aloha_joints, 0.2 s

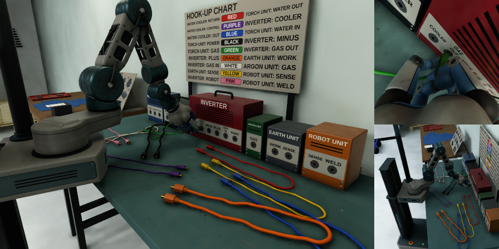R joints -37 18 24 146 2 -31 93, 571 218 56, 63 18 -75, 27 -96 0, 3, tips 0 -7 155, -14 0 124, 0 16 156, 24 0 95. Torso joints 593. Base. Camera 138 -742 391, 37 88 -28, 92 -39 -2
[-0.650, 0.322, 0.426, 2.546, 0.038, -0.548, 1.629, 0.02, 0.000, -0.007, 0.155, -0.014, 0.000, 0.124, 0.000, 0.016, 0.156, 0.024, 0.000, 0.095, 0.593, 0.000, 0.000, 0.000]

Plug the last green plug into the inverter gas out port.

[-0.637, 0.317, 0.424, 2.531, 0.031, -0.537, 1.616, 0.00, 0.000, 0.003, 0.149, -0.015, 0.000, 0.122, 0.000, 0.005, 0.151, 0.023, 0.000, 0.098, 0.593, 0.000, 0.000, 0.000]
